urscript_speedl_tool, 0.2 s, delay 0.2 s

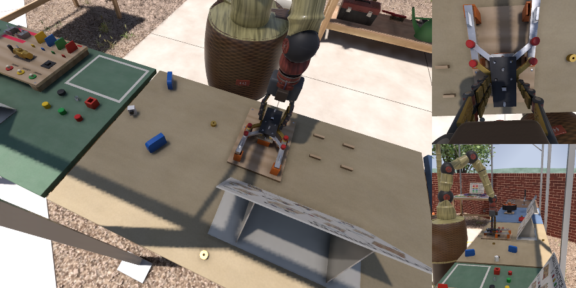R 220 573 491, 0 100 0, -92 0 38, 63. Base. Camera 1501, 3 83 55, 100 -4 0

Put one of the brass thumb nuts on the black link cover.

speedl(in_tool([0.001, 0.044, -0.052, 0.01, 0.01, -0.77]), a=5)
rq_move(158)
set_base([0.000, 0.000, 0.00])
